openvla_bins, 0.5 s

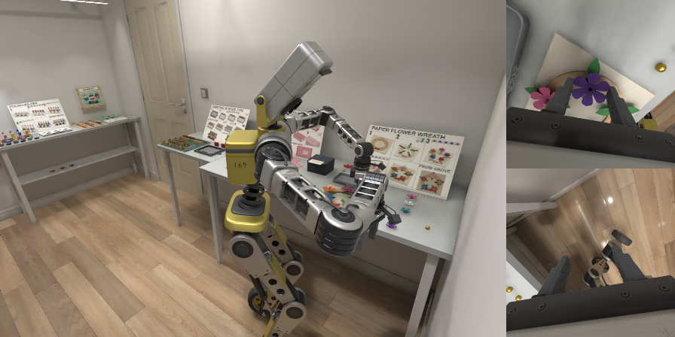R 363 232 870, 4 91 40, -79 28 -55, 66. L 484 110 1239, 4 91 40, -36 39 -85, 52. Base. Camera 672, -4 -91 -40

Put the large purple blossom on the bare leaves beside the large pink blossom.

128 128 128 128 128 128 152 128 136 132 128 128 128 97 128 128 128
